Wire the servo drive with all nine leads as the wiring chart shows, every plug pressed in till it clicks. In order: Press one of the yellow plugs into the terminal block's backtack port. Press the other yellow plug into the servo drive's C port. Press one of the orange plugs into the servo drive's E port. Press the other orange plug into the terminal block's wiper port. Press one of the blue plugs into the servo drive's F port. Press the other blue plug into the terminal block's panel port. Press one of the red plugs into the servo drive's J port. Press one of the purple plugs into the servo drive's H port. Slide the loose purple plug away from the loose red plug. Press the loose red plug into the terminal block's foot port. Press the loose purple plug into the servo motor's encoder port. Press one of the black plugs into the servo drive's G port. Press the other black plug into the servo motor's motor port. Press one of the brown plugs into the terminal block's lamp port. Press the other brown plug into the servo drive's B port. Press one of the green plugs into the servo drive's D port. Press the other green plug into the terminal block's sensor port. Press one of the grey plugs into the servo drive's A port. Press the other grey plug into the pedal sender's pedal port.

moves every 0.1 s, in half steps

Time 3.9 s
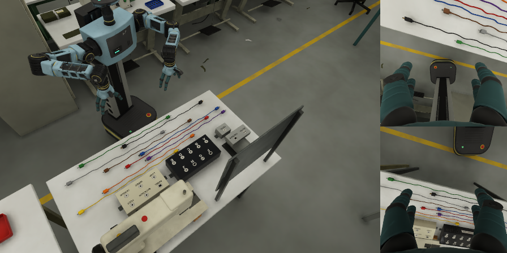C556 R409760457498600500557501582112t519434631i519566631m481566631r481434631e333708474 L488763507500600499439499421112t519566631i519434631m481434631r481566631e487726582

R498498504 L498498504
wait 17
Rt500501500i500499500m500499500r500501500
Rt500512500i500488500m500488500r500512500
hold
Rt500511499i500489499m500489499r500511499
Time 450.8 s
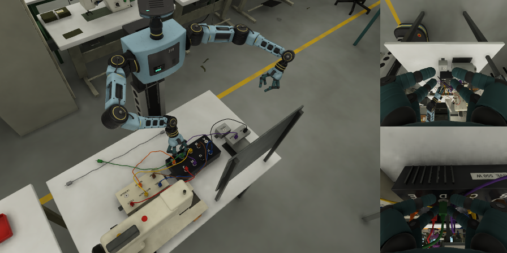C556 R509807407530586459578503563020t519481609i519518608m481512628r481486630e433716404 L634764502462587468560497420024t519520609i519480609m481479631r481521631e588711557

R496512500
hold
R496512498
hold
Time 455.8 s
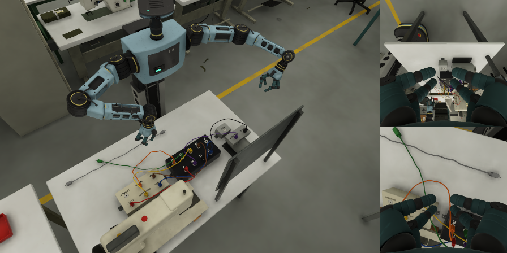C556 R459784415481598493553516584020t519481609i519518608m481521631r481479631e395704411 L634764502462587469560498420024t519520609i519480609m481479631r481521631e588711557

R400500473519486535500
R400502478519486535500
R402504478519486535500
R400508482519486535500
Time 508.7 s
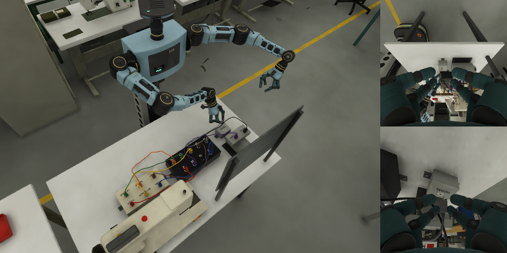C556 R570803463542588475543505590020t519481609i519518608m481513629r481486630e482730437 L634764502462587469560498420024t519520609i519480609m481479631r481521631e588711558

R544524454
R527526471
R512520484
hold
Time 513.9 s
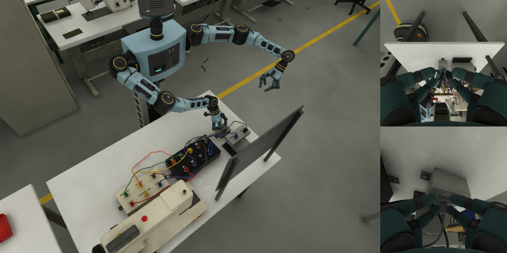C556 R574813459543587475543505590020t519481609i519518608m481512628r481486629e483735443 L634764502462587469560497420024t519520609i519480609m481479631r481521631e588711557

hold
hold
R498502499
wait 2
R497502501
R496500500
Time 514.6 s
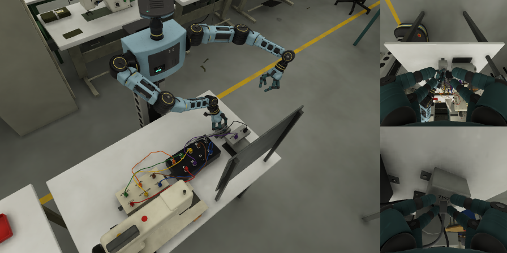C556 R574813459543587475543505590020t519481609i519518608m481512628r481486629e483735443 L634764502462587469560498420024t519520609i519480609m481479631r481521631e588711557

R496498500
hold
hold
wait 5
Rm500509499r500491499
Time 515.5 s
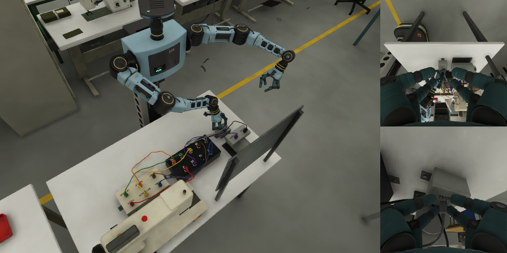C556 R574813459543587475543505590020t519481609i519518608m481513629r481486629e483735442 L634764502462587469560498420024t519520609i519480609m481479631r481521631e588711558

Rm500507498r500492499
Rm500507498r500493498
Rm500507500r500494500
Rm500503503r500498502
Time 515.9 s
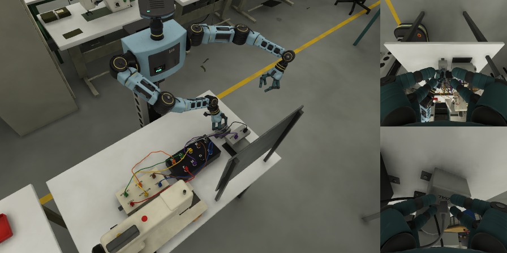C556 R574813459542587475543505590020t519481609i519518608m481520627r481479628e483735442 L634764502462587469560498420024t519520609i519480609m481479631r481521631e588711558

Rm500500503r500500503
hold
Rm500499502
hold
hold
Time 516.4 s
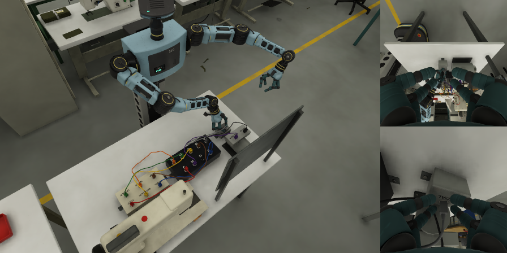C556 R574813459542587475543505590020t519481609i519518608m481521631r481478631e483735442 L634764502462587469560498420024t519520609i519480609m481479631r481521631e588711558

R495482502
R492466503
R483446508
R475436515
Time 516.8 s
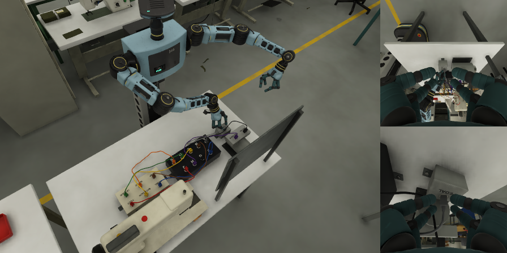C556 R573807460543587475543505590020t519481609i519518608m481521631r481478631e483733440 L634764502462587469560498420024t519520609i519480609m481479631r481521631e588711558

R461432526
R450436536
R438444548
R431450558e494480480
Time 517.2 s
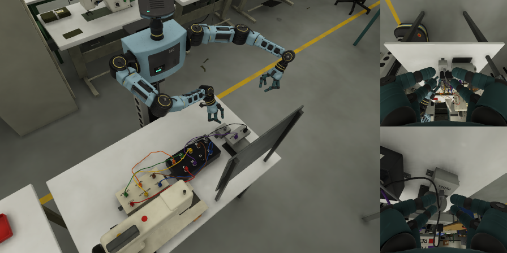C556 R565797466543587475543505590020t519481609i519518608m481521631r481478631e480729433 L634764502462587469560498420024t519520609i519480609m481479631r481521631e588711558

R425454562
R422458563
R424464555
R429470548
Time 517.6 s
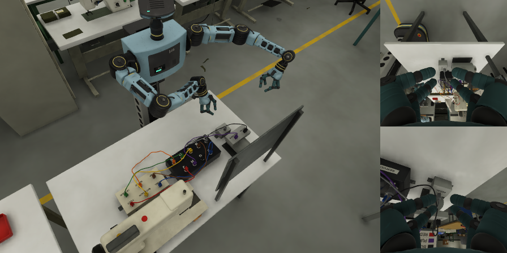C556 R553790476543587475543505590020t519481609i519518608m481521631r481479631e479727431 L634764502462587469560498420024t519520609i519480609m481479631r481521631e588711558

R440478538
R451484530
R467492518
R482496509
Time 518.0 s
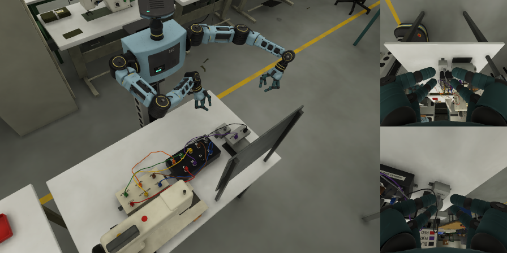C556 R546788480543587475543505590020t519481609i519518608m481521631r481479631e479727430 L634764502462587469560498420024t519520609i519480609m481479631r481521631e588711558

hold
hold
hold
R491494505t500488506i500513507m500504493r500496493 Lt500511506i500488506m500496493r500504493
R485490508t500478516i500526521m500522498r500478498 Lt500521517i500476521m500477499r500522499
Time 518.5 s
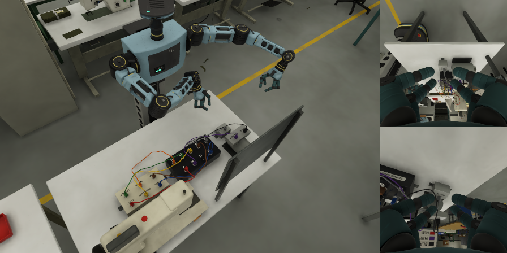C556 R545787481542587475543505590032t519475613i519523612m481523628r481477628e479727430 L634764502462587469560498420035t519526613i519475613m481477628r481523628e588711558

R478484514t500467521i500535522m500536502r500465502 Lt500533520i500467520m500464501r500536501
R470478517t500464514i500534515m500535504r500465504 Lt500533514i500467514m500464504r500536504
R464472521i500522506m500525502r500476502e504488500 Lm500475501
R459470523i500515501m500515499r500485500 Lt500511501i500486501m500486499r500515500
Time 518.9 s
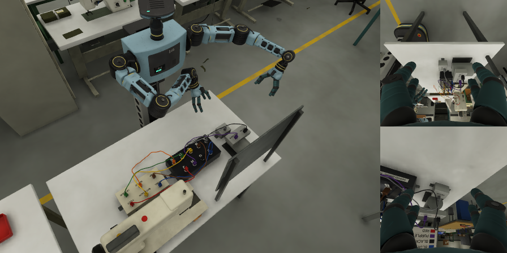C556 R540784484543587475543505590108t519436631i519560632m481561632r481439632e479726430 L634764502462587469560498420107t519562631i519439632m481438632r481561632e588711558

R458468524r500492499 Lt500505500r500507499
R461470522r500496499
R469476519
R476482513 Lm500499500
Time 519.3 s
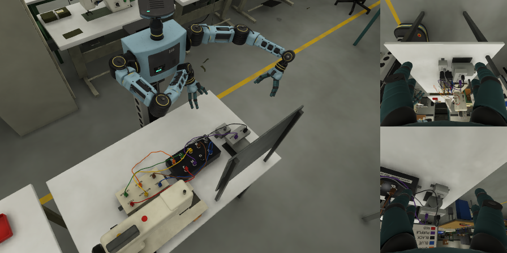C556 R535779487543587475543505590112t519434631i519566631m481566631r481434631e479725430 L634764502462587469560498420112t519566631i519434631m481435631r481566631e588711558

R485488508
R491494505
hold
hold
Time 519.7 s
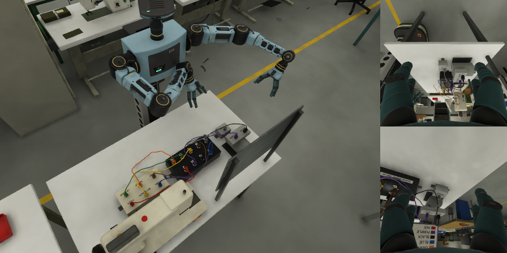C556 R533778488543587475543505590112t519434631i519566631m481566631r481434631e480724430 L634764502462587469560498420112t519566631i519434631m481434631r481566631e588711557

hold
hold
hold
hold
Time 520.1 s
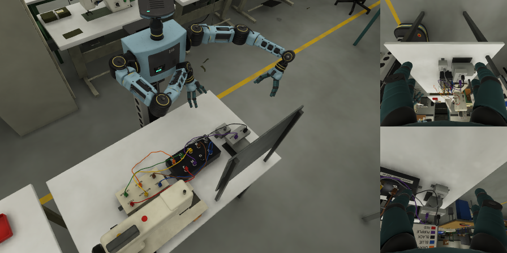C556 R533778488542587475543505590112t519434631i519566631m481566631r481434631e480724430 L634764502462587469560498420112t519566631i519434631m481434631r481566631e588711558

hold
hold
hold
hold
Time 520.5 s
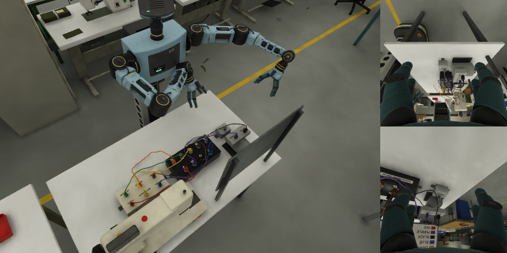C556 R533778488542587475543505590112t519434631i519566631m481566631r481434631e480724430 L634764502462587469560498420112t519566631i519434631m481434631r481566631e588711558

done
